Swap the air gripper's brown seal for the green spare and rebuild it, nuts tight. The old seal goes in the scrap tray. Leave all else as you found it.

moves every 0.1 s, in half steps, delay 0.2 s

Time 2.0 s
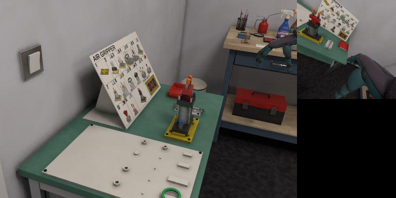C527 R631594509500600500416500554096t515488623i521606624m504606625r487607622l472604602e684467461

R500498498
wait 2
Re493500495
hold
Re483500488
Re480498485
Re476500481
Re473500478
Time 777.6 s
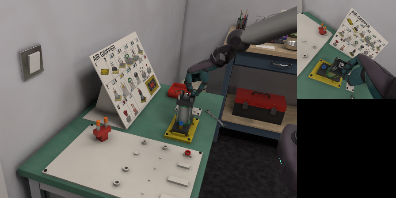C527 R551613479500600499415501552000t515539624i523551625m506557626r490543556l478542551e641515430

R501500504502556498500
R501500504502558498500
R501500504502560498500
R501500504502566498500t498508497
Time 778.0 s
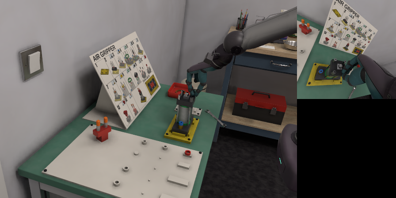C527 R550613479500600499434501575000t515539624i523551625m506557625r490543556l478542551e640515430

R503500504502574498500
R503500504502588498500
R503500504502604498500e416512481
R503500504502622498500
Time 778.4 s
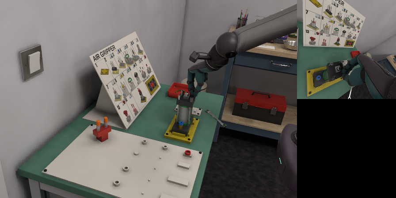C527 R550613479499600499468501595000t515538624i523551625m506557625r490543556l478542551e634515430

R504500502502636498500t497510497i500501500
R504500502500646498500
R504500502500650498500
R504502501501652496500
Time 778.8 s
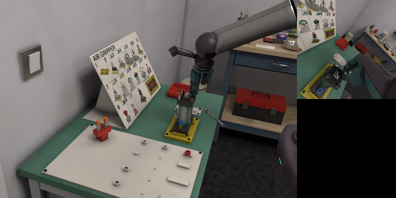C527 R550613479499600500537501593000t514538624i523550624m506556625r490543556l478542551e616519426

R504502501499652496500
R502502500498654498500
R502500500498640498500t501506498m500495498
R500500500498598498500t503501500i500499500m500499500
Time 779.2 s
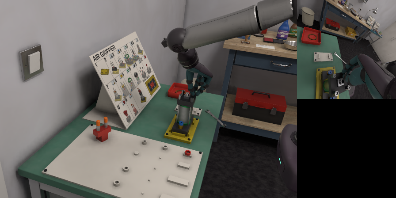C527 R550613479499600501594501534000t510539624i523552625m506555625r490543556l478542551e597528427

Rt503498501i500501500m500503501
R502500498t502496500i500503499m500505500
Rt502494500i500505500m500506500
Ri500504500m500504500
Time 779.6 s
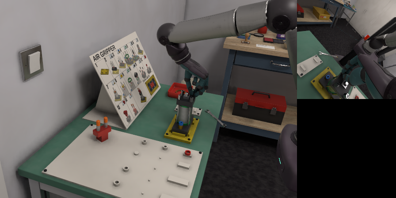C527 R550613480500600501600500493003t512538624i523552624m506558625r490543556l478542551e590532430

Rt502495501m500501500
Rt501494501i499501500
hold
Rt501493502
Rt501492502i500499500
hold
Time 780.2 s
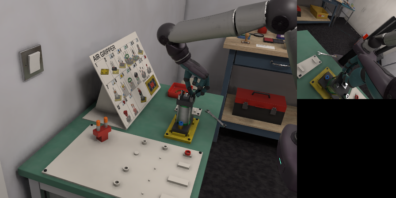C527 R550613479500600500600500492009t513535623i523557625m506561625r490543556l478542551e589532430

Rt501491502
hold
Rt501491502
R500498500500494502500t501490502
R500492500500478502500
R500484500500452502500
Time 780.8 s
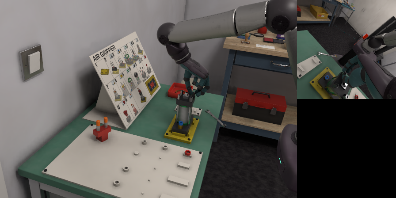C527 R550613479500600500600500493010t514534623i523556625m506561625r490543556l478542551e589532430

R502478500500416502500t499492502
R502476500500384500500
R504480499500362500500t498500500i500502500r500500501l500500501
R502488498502350500500t498502500
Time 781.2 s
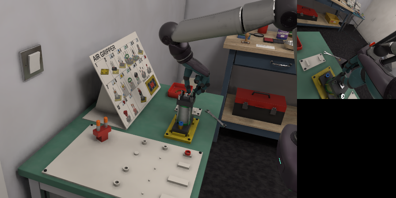C527 R550610480499600500596501529017t515527625i523556625m506561625r490543556l478542551e596528427

R502494498502346500500t498503499
R502496498502346500500t500504499i501502500r500499502l501499502
R502498498502346500500t501504499i501502500r500498503l500499502
R504498499502348500500i501502501m500501500r500499503l501498505
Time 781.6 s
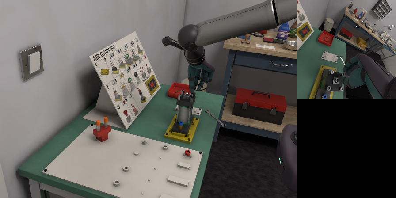C527 R550609479499600499544502590015t513529625i523558625m506561625r490542557l478542552e616519426

R504498499504350501500t502502500i500502501r500499506
R504498499504360502500l500500503
R504498499504382502500t501500500r500499505l500500502
R504496501504404502500r500500502l500500502
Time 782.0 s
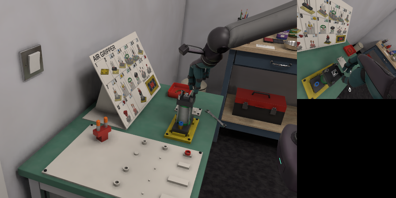C527 R550609479501600498466502594014t515532624i524561626m506562625r490541563l478540557e636515430

R504496502502420502500r500500502
R501496504502428502500
R501498504501434504500
R501498504501436504500l501499501
